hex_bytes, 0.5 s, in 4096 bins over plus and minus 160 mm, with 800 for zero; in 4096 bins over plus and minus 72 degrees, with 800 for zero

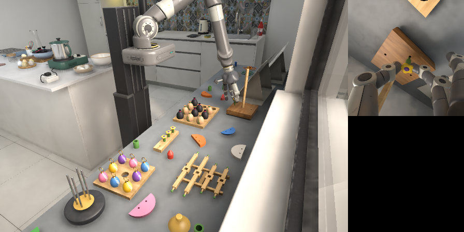R 360 567 1247, 26 94 -23, -5 25 97, 16, tips 0 -21 175, 30 94 177, 0 18 178, -30 94 176. Base. Camera 1451, -2 48 88, 100 3 0

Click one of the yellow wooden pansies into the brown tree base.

80A7EA81477B81981EFF08008117FF8008008008007E07F3800800800800800800
